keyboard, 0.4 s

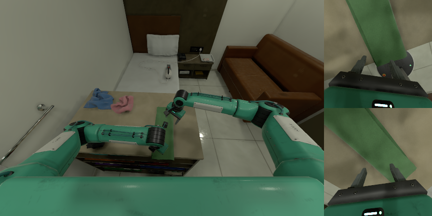R 66 614 414, -18 98 2, -78 -15 61, 70. L -28 617 225, -2 99 17, 80 12 -59, 70. Base. Head 0 50. Camera 1505, 0 77 64, 100 0 0

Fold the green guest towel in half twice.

R> d11 r6 s45 i1 e13 j4 L> a12 r6 s8 i5 e14 j1
